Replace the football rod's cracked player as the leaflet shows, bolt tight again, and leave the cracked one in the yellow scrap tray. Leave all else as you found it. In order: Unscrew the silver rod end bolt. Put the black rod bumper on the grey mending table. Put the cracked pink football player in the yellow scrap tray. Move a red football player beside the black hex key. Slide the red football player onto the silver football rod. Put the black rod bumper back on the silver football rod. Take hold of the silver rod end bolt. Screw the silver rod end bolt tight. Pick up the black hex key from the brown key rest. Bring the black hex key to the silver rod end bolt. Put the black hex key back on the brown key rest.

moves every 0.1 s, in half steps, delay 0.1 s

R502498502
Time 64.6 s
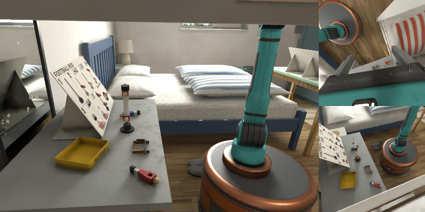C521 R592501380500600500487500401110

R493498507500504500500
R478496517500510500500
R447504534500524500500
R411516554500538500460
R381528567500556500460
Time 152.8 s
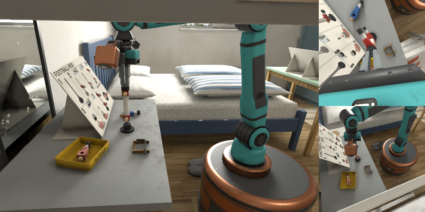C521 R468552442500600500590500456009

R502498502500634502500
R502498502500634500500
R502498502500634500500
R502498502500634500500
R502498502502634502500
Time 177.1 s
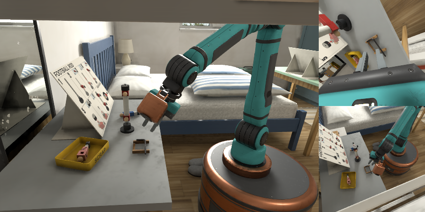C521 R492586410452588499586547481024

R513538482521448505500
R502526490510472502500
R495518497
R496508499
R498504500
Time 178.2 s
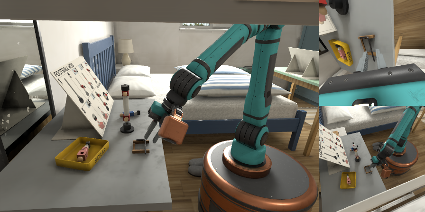C521 R492593407450587496586550506012

R480530499
R486522498
R492514499
R496506501
R500500502500502500488
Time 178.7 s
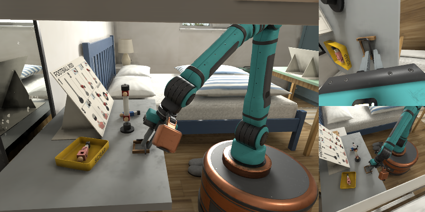C521 R489599406450587496586550506012

hold
hold
R502498500
hold
hold
hold
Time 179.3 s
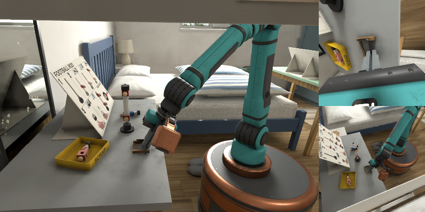C521 R488599406450587497587550506004

R500478502
R499456506
R489428518
R481412531
R470398543495510497500
R469394549491520491500
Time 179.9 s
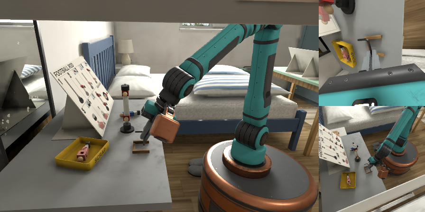C521 R486587409450587497587550506004

R473404547483538484500
R479424538476550477500
R484440531471558472500
R488446526469560468500
R488446526467560469500
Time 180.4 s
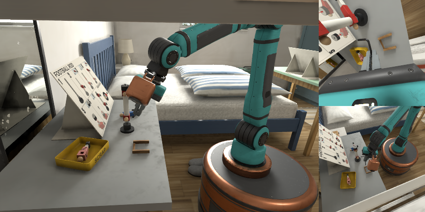C521 R480570418464593496589534469004

R488448524465560467500
R487452520463556467500
R489454518463554467500
R488454516461554468500
R486454516457552468500
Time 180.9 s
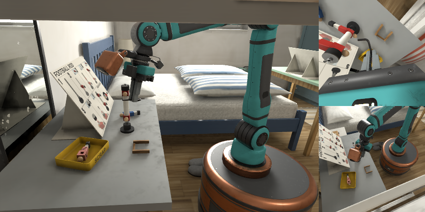C521 R477559422484597482570498428004

R484454517454550467500
R483450519451548469500
R483446519449546469500
R481442519445544470500
R477438522443540472500
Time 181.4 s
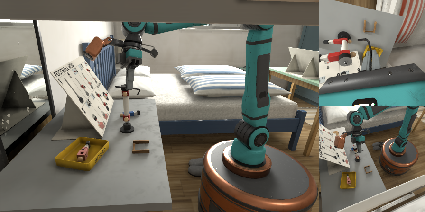C521 R473549426496587452533455417004

R473436524441538473500
R468430531438536475500
R464428540438532479500
R456432555451524485500
R453448564469514493500
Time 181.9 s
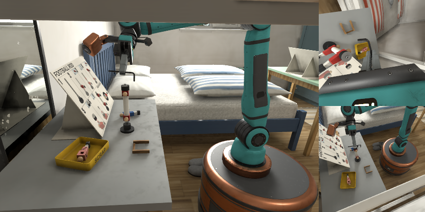C521 R466535432493559419499419441004

R456490559483506496500
R466534544
R482556525
R492556511
R499542504
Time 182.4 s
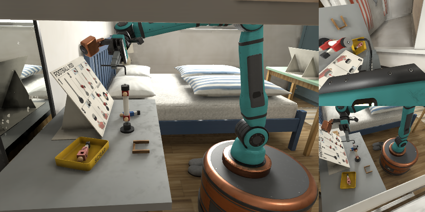C521 R457537442491550414495413450004

R500528500
hold
R502504500
hold
hold
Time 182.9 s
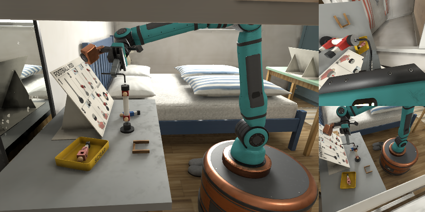C521 R457542443491550414495414450004

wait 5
R502500500
R502504498
R502508498500498500500
R502508498
R502506500
R502504500
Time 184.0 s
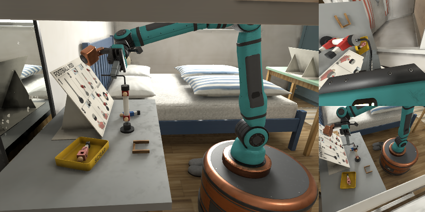C521 R457544442492550414495414450004

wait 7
R502498500
hold
hold
R503498506500514500500
R503498510500528500500
R504498516500540502500
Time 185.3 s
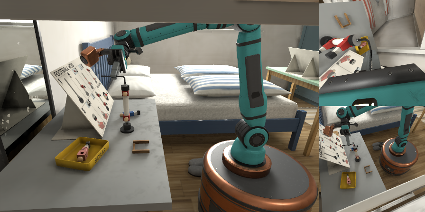C521 R457545442489550414493413450004

R507498517502542502500
R509498517502540500500
R509498517502540498500
R511498517500540498500
R513498518500540498500
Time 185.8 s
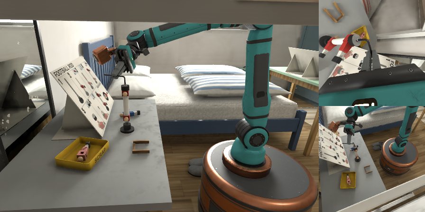C521 R457545446462550422479413455004

R515498518500540498500
R515498516499538496500
R514498512499528496500
R511498506499512496500
R506498499499490496500
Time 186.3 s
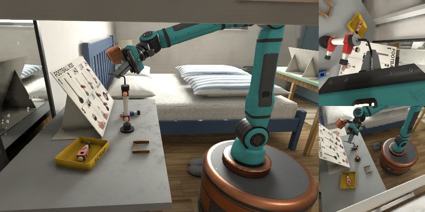C521 R459545448442550436468413463004

R501496492500474498500
R498496490500472498500
R499494492500480500500
R501488496500490500500
R504480497
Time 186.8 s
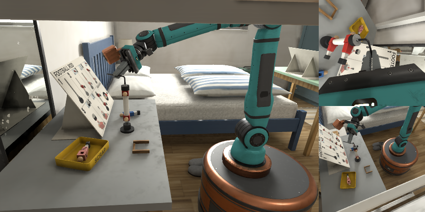C521 R458545447452551428472414458004

R504476499
R502478500
R500484502
R500488502
hold
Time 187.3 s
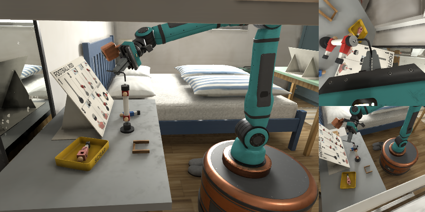C521 R458541447453551428472414458004

hold
hold
R506480497506496501500
R511466490512492502500
R524470470525486506500
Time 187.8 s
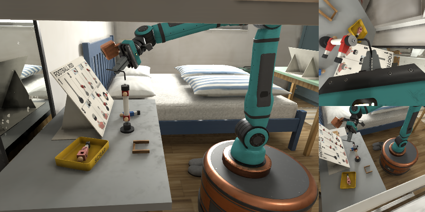C521 R459538447454552428474415454004

R537492452534478509500
R547518436544470511500
R551538434552462512500
R549550438557458516500
R546554444557454518500
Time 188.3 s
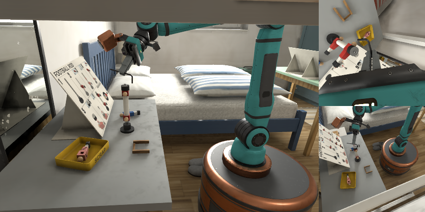C521 R468542434463571440495434425004

R541554451555454518500
R537554454553452518500
R534554458552450520500
R532552461550448521500
R531552465548448521500
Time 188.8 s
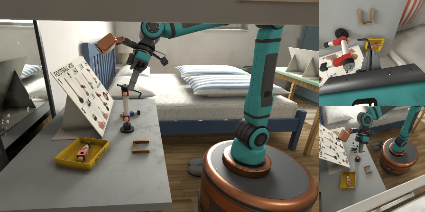C521 R476555424469587460535472411004

R529552465548448521500
R529552465546448521500
R529552465546446521500
R527554467544444522500
R525556468544444522500
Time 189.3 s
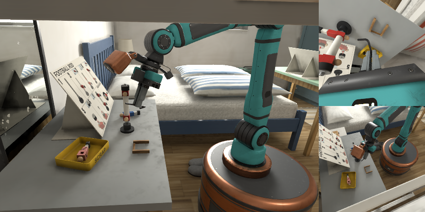C521 R482567416466592480571511430004

R523560468542442522500
R523562468540442520500
R522570470540442520500
R522576472538442521500
R518580475536444521500
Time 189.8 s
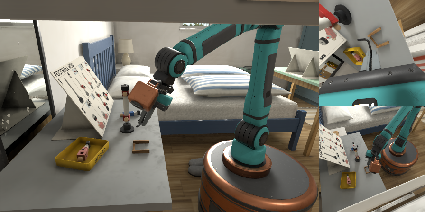C521 R487582409457590491588540475004

R515578481531450518500
R509568491522464513500
R505556495513478508500
R502540500
R502528502
